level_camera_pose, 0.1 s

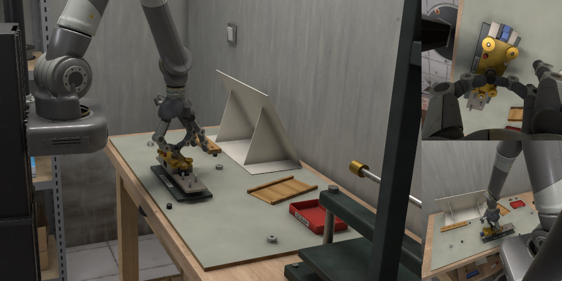R -94 597 1682, 1 100 1, 77 -1 63, 11, tips 0 -21 157, 30 94 177, 0 14 158, -30 95 177. Base. Camera 707, 1 32 95, 100 -3 0
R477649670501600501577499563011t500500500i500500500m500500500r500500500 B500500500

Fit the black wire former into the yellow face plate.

R477650670501600501577499563000t500506498m500493496
